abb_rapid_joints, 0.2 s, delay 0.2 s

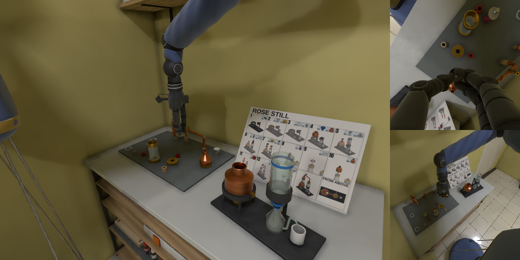R joints 92 36 -112 113 -68 -9 130, 673 -139 197, 5 3 -100, 81 58 6, 0, tips 0 -11 177, 15 8 178, -15 9 178. Torso joints 846. Base. Camera 102 -747 535, 68 62 -38, 65 -75 -5
MoveAbsJ [92.0,35.8,-111.8,113.3,-67.8,-9.2,130.4], vmax, fine, tool0;
g_MoveTo 0.0;
Set_thumb [0.0,-10.9,176.7];
Set_index [15.2,7.6,178.1];
Set_middle [-15.2,8.8,178.2];
Set_torso [845.8];
Set_base [0.0,0.0,0.0];

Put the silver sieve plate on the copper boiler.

MoveAbsJ [94.2,44.5,-113.8,116.4,-67.2,-8.3,117.5], vmax, fine, tool0;
g_MoveTo 0.4;
Set_thumb [0.0,-8.5,175.9];
Set_index [15.2,5.6,177.4];
Set_middle [-15.2,6.7,177.4];
Set_torso [840.3];
